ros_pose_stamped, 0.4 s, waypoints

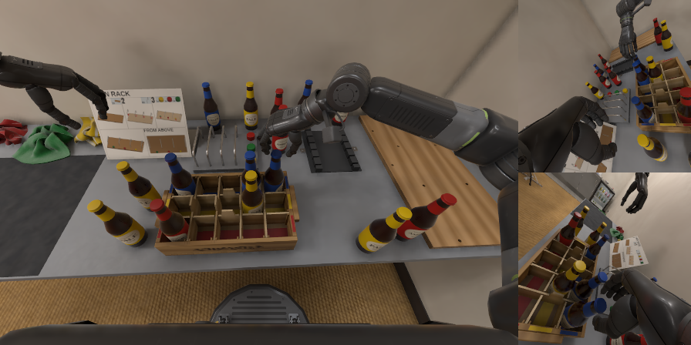R 443 -49 1039, 7 4 -100, 22 97 5, 42, tips 14 18 124, 21 75 125, 4 75 126, -13 76 122, -28 78 110. L 443 381 1143, 5 -7 -100, -57 82 -9, 40, tips 15 -19 125, 21 -74 125, 4 -74 126, -13 -75 122, -28 -76 110. Base. Head 0 52. Camera 73 2 1425, 61 0 -79, 0 -100 0
right_pose: {position: {x: 0.4426, y: -0.0489, z: 1.0386}, orientation: {x: 0.110, y: 0.993, z: 0.022, w: 0.035}}
right_gripper: {position: 0.0417}
right_thumb: {thumb_x: 0.0145, thumb_y: 0.0184, thumb_z: 0.1240}
right_index: {index_x: 0.0209, index_y: 0.0750, index_z: 0.1254}
right_middle: {middle_x: 0.0039, middle_y: 0.0752, middle_z: 0.1255}
right_ring: {ring_x: -0.0128, ring_y: 0.0763, ring_z: 0.1221}
right_little: {little_x: -0.0280, little_y: 0.0780, little_z: 0.1096}
left_pose: {position: {x: 0.4427, y: 0.3809, z: 1.1435}, orientation: {x: -0.298, y: 0.954, z: -0.042, w: 0.011}}
left_gripper: {position: 0.0400}
left_thumb: {thumb_x: 0.0152, thumb_y: -0.0192, thumb_z: 0.1245}
left_index: {index_x: 0.0213, index_y: -0.0744, index_z: 0.1255}
left_middle: {middle_x: 0.0040, middle_y: -0.0740, middle_z: 0.1256}
left_ring: {ring_x: -0.0126, ring_y: -0.0745, ring_z: 0.1216}
left_little: {little_x: -0.0278, little_y: -0.0762, little_z: 0.1095}
base: {forward: 0.0000, left: 0.0000, turn_left: 0.000}
head: {pan: 0.001, tilt: 0.900}

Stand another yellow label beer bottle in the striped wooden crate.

right_pose: {position: {x: 0.4313, y: -0.0668, z: 1.0785}, orientation: {x: 0.114, y: 0.993, z: 0.021, w: 0.031}}
right_gripper: {position: 0.0422}
right_thumb: {thumb_x: 0.0146, thumb_y: 0.0182, thumb_z: 0.1240}
right_index: {index_x: 0.0208, index_y: 0.0751, index_z: 0.1253}
right_middle: {middle_x: 0.0039, middle_y: 0.0751, middle_z: 0.1256}
right_ring: {ring_x: -0.0128, ring_y: 0.0764, ring_z: 0.1220}
right_little: {little_x: -0.0279, little_y: 0.0782, little_z: 0.1095}
left_pose: {position: {x: 0.4427, y: 0.3805, z: 1.1442}, orientation: {x: -0.298, y: 0.954, z: -0.042, w: 0.011}}
left_gripper: {position: 0.0402}
left_thumb: {thumb_x: 0.0155, thumb_y: -0.0196, thumb_z: 0.1245}
left_middle: {middle_x: 0.0040, middle_y: -0.0740, middle_z: 0.1255}
left_ring: {ring_x: -0.0126, ring_y: -0.0746, ring_z: 0.1216}
left_little: {little_x: -0.0278, little_y: -0.0756, little_z: 0.1095}
head: {pan: -0.002, tilt: 0.900}
